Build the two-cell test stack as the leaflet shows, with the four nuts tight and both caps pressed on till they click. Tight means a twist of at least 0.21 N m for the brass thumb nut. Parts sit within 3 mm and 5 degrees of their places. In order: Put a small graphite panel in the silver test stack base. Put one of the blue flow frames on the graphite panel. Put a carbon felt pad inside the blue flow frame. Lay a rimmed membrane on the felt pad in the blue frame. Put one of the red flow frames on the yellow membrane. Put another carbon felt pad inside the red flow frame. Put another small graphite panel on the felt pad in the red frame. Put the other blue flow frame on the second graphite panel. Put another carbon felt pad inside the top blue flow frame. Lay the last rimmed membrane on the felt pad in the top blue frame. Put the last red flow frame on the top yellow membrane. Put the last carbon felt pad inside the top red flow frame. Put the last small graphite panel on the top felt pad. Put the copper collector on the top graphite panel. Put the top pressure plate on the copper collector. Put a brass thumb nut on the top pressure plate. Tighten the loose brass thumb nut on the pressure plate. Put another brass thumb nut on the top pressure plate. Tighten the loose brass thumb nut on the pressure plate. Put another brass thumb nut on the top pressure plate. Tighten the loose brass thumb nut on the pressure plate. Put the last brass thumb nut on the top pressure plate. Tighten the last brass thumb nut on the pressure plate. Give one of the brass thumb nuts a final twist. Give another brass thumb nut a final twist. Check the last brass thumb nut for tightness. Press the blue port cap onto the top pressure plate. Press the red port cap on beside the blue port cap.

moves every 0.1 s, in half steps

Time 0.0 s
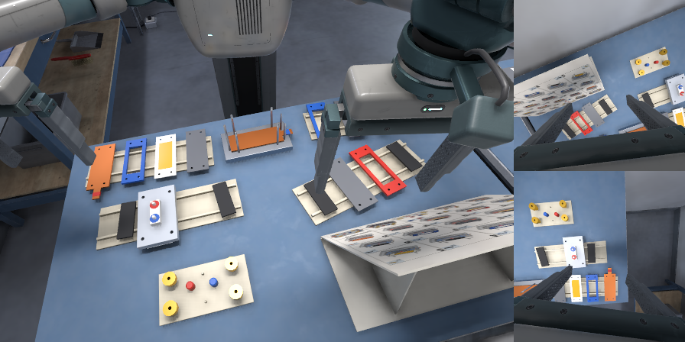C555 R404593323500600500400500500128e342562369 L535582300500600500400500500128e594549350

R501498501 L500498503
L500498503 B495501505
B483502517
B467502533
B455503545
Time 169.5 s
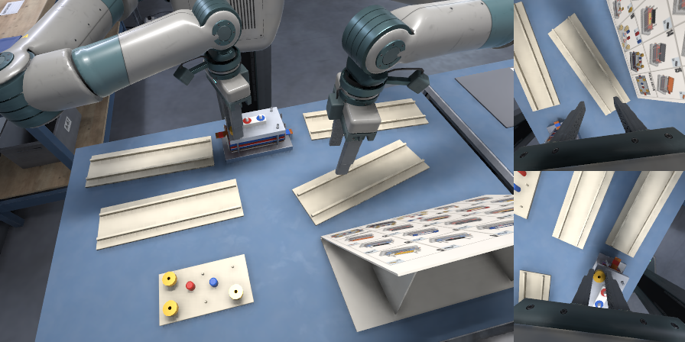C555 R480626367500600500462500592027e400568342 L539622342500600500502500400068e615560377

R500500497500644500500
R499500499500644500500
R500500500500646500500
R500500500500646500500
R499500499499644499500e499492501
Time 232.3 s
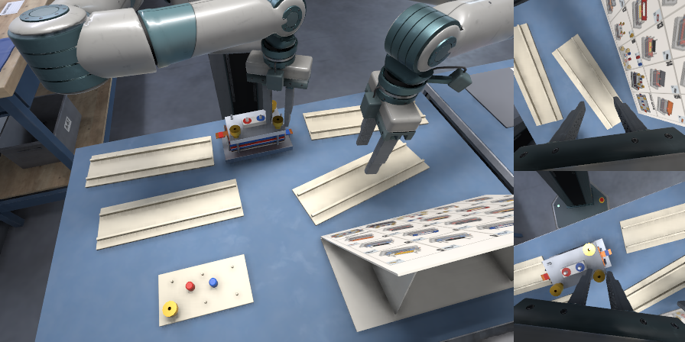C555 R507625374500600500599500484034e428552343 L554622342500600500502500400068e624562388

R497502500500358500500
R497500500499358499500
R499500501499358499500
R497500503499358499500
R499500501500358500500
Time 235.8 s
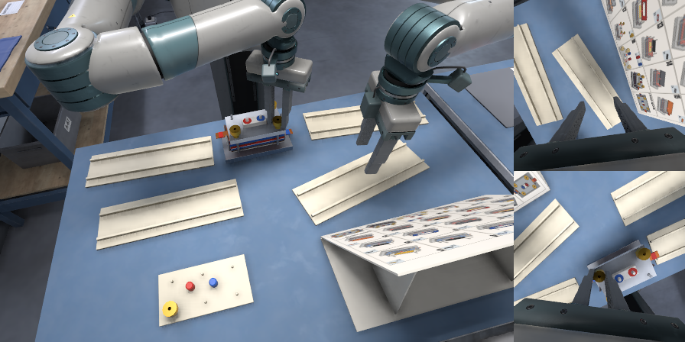C555 R507625374500600500413500549026e428559342 L554622342500600500502500400068e624561388

R498500504500642500500
R498500504500644500500
R498500504500642500500
R498500504500642500500
R497498506500642500500
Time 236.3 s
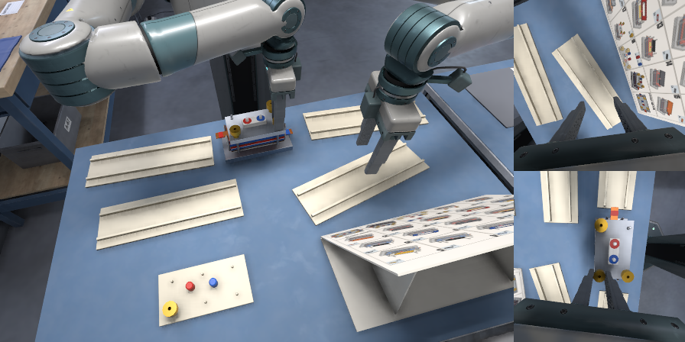C555 R507625374500600500500500600026e428557342 L554622342500600500502500400068e624561388

R497498506500642500500
R497498506500642500500
R496498504500642500500
R497498503500642500500
R497498503500642500500
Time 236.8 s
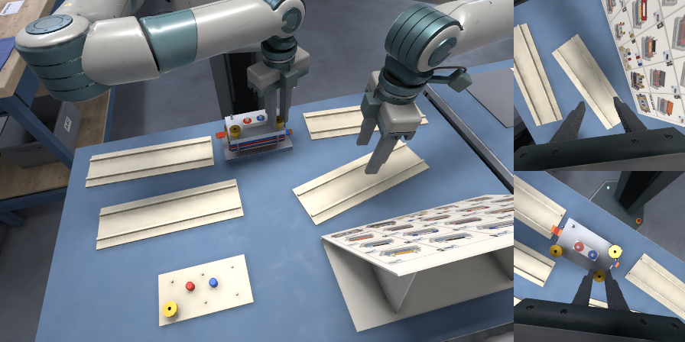C555 R507625373500600500587500549026e428555342 L554622342500600500502500400068e624561388

R497496503500642500500
R497496503500642500500
R497496503500644500500
R498496504500644500500
R498496504500632500500
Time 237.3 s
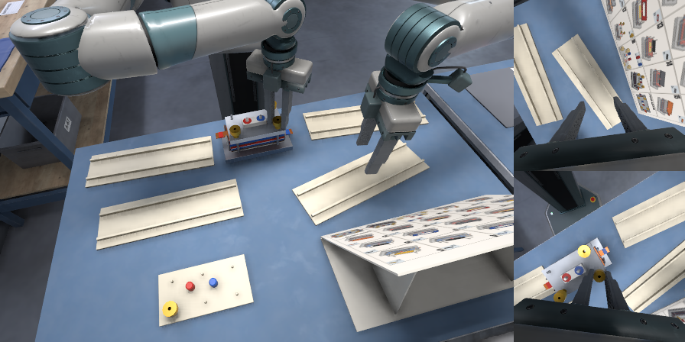C555 R507625373500600500585500447026e428552342 L554622342500600500502500400068e624561388

R498496504500590500500
R498496504500546500500
hold
hold
hold
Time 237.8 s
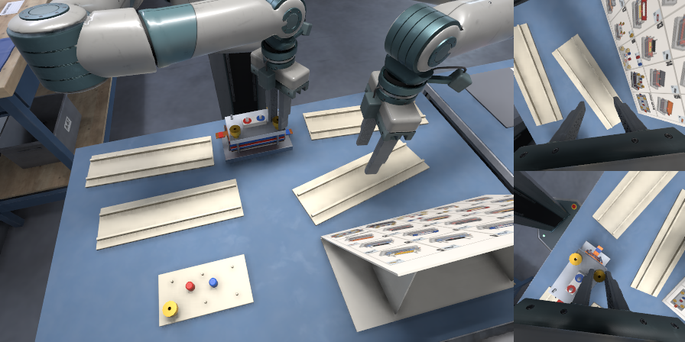C555 R507625374500600500566500425026e428551343 L554622342500600500502500400068e624561388

R498496504500492500514
R498496504500452500508
R499498501500406500500
R497500500500374500500
R499500499500362500500
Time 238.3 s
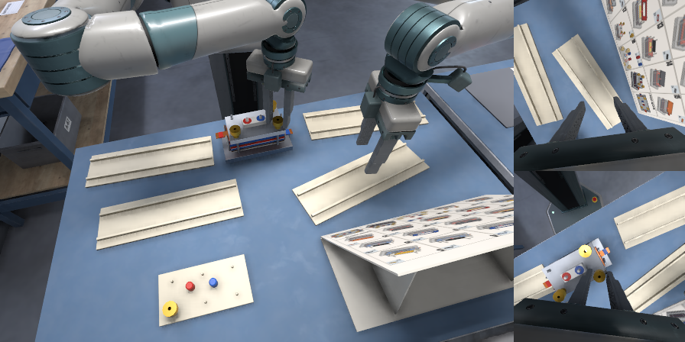C555 R507625374500600500595500469034e428552342 L554622342500600500502500400068e624561388

R499498501500358500500e499508499
R497498503500358500500
R497500503500358500500
R497500503500358500500
R499500501501358499500
